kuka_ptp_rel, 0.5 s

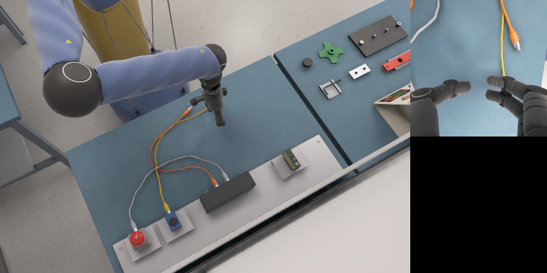R joints 101 30 -124 116 -59 -11 21, 684 -130 67, 14 0 -99, -86 50 -12, 28, tips 0 -26 158, 15 24 160, -15 25 160. Torso joints 806. Camera 1003 -559 1274, -22 26 -94, 74 67 1

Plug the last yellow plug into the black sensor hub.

PTP_REL {A1 -2.03, A2 -3.82, A3 -0.60, A4 -0.06, A5 0.76, A6 3.82, A7 -8.87}
SET_torso({t1 -1.1})
